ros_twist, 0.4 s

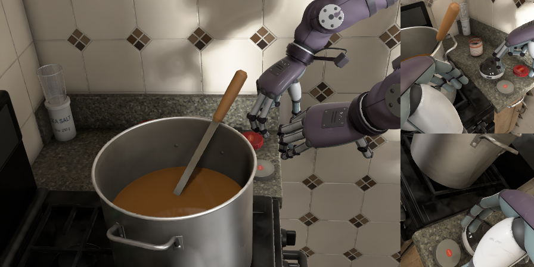R 523 -244 1056, 0 0 -100, 83 55 0, 66, tips 15 4 142, 23 85 141, 6 84 140, -9 32 68, -22 32 61. L 449 -41 1147, -10 -44 -89, -97 25 -2, 114, tips 15 24 137, 21 -109 141, 4 -109 140, -13 -110 136, -28 -111 118. Camera 581 674 1668, 11 -82 -57, -99 -10 -5

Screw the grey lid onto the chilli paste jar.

right_twist: {linear: {x: 0.024, y: 0.026, z: -0.037}, angular: {x: -0.01, y: -0.01, z: 0.40}}
right_gripper: {position: 0.085}
right_thumb: {thumb_x: -0.001, thumb_y: -0.024, thumb_z: -0.003}
right_index: {index_x: 0.001, index_y: 0.013, index_z: 0.000}
right_middle: {middle_x: 0.000, middle_y: 0.014, middle_z: 0.002}
right_ring: {ring_x: 0.000, ring_y: -0.002, ring_z: 0.006}
right_little: {little_x: 0.000, little_y: 0.000, little_z: 0.004}
left_twist: {linear: {x: -0.038, y: -0.026, z: -0.109}, angular: {x: -0.27, y: 0.02, z: -0.14}}
left_gripper: {position: 0.114}
left_thumb: {thumb_x: 0.000, thumb_y: 0.000, thumb_z: 0.000}
left_index: {index_x: 0.000, index_y: 0.000, index_z: 0.000}
left_middle: {middle_x: 0.000, middle_y: 0.000, middle_z: 0.000}
left_ring: {ring_x: 0.000, ring_y: 0.000, ring_z: 0.000}
left_little: {little_x: 0.000, little_y: 0.000, little_z: 0.000}
